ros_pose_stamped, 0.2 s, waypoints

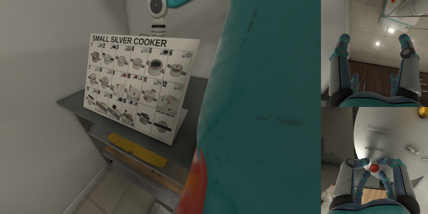R 385 -519 130, 0 0 -100, -55 -83 0, 34, tips 0 -24 123, 23 0 124, 0 23 123, -23 0 123. L 301 298 155, 0 0 -100, -50 -87 0, 126, tips 0 73 123, 73 0 123, 0 -73 123, -73 0 123. Base. Head -60 38. Camera 119 -75 297, 39 -68 -62, -87 -50 0
right_pose: {position: {x: 0.3849, y: -0.5194, z: 0.1303}, orientation: {x: 0.958, y: -0.287, z: 0.000, w: 0.001}}
right_gripper: {position: 0.0339}
right_thumb: {thumb_x: 0.0000, thumb_y: -0.0238, thumb_z: 0.1231}
right_index: {index_x: 0.0233, index_y: 0.0000, index_z: 0.1236}
right_middle: {middle_x: 0.0000, middle_y: 0.0235, middle_z: 0.1229}
right_ring: {ring_x: -0.0235, ring_y: 0.0000, ring_z: 0.1234}
left_pose: {position: {x: 0.3013, y: 0.2979, z: 0.1548}, orientation: {x: -0.966, y: 0.258, z: 0.000, w: 0.001}}
left_gripper: {position: 0.1261}
left_thumb: {thumb_x: 0.0000, thumb_y: 0.0727, thumb_z: 0.1231}
left_index: {index_x: 0.0728, index_y: 0.0000, index_z: 0.1231}
left_middle: {middle_x: 0.0000, middle_y: -0.0728, middle_z: 0.1231}
left_ring: {ring_x: -0.0728, ring_y: 0.0000, ring_z: 0.1231}
base: {forward: 0.0000, left: 0.0000, turn_left: 0.000}
head: {pan: -1.046, tilt: 0.662}

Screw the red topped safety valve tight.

right_pose: {position: {x: 0.3859, y: -0.5181, z: 0.1305}, orientation: {x: 0.957, y: -0.289, z: 0.001, w: 0.002}}
right_gripper: {position: 0.0346}
right_thumb: {thumb_x: 0.0000, thumb_y: -0.0231, thumb_z: 0.1231}
right_index: {index_x: 0.0226, index_y: 0.0000, index_z: 0.1235}
right_middle: {middle_x: 0.0000, middle_y: 0.0242, middle_z: 0.1229}
right_ring: {ring_x: -0.0244, ring_y: 0.0000, ring_z: 0.1234}
left_pose: {position: {x: 0.3020, y: 0.2979, z: 0.1547}, orientation: {x: -0.966, y: 0.258, z: 0.000, w: 0.001}}
head: {pan: -1.044, tilt: 0.663}
